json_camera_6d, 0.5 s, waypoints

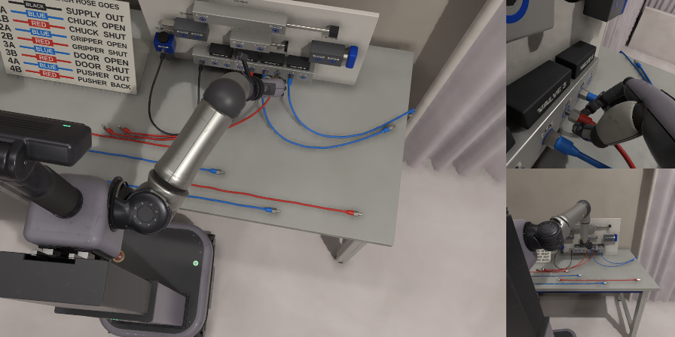R 68 -258 1576, 10 -30 95, 99 15 -6, 3, tips 13 28 104, 15 48 105, 5 38 52, -8 36 47. Base. Camera 2281, -2 -30 -95
{"arm": {"position": [0.068, -0.258, 1.576], "rotation": [0.127, -0.943, -0.306, 0.987, 0.151, -0.058], "gripper": 0.003, "thumb": [0.013, 0.028, 0.104], "index": [0.015, 0.048, 0.105], "middle": [0.005, 0.038, 0.052], "ring": [-0.008, 0.036, 0.047]}, "base": [0.000, 0.000, 0.000]}

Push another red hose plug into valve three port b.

{"arm": {"position": [0.069, -0.262, 1.579], "rotation": [0.123, -0.943, -0.308, 0.987, 0.147, -0.058], "gripper": 0.000, "thumb": [0.016, 0.050, 0.094], "index": [0.018, 0.025, 0.093], "middle": [0.005, 0.037, 0.053], "ring": [-0.008, 0.035, 0.048]}, "base": [0.000, 0.000, 0.001]}
